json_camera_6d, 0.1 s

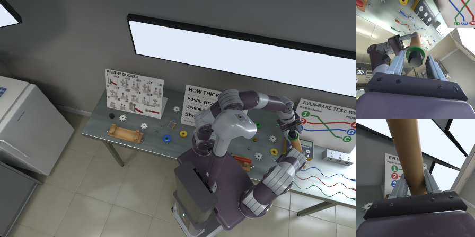R 664 183 1299, 72 -68 12, 50 40 -77, 44. L 578 76 1189, 48 61 62, 86 -44 -24, 57. Base. Camera 1474, -2 -51 -86
{"right": {"position": [0.664, 0.183, 1.299], "rotation": [-0.481, -0.614, -0.626, 0.498, 0.396, -0.771], "gripper": 0.044}, "left": {"position": [0.578, 0.076, 1.189], "rotation": [-0.131, -0.653, 0.746, 0.865, -0.443, -0.236], "gripper": 0.057}, "base": [0.000, 0.000, 0.000]}

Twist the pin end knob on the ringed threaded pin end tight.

{"right": {"position": [0.665, 0.183, 1.298], "rotation": [-0.481, -0.613, -0.627, 0.501, 0.395, -0.770], "gripper": 0.033}, "left": {"position": [0.578, 0.076, 1.189], "rotation": [-0.123, -0.658, 0.743, 0.867, -0.435, -0.243], "gripper": 0.056}, "base": [0.000, 0.000, 0.000]}
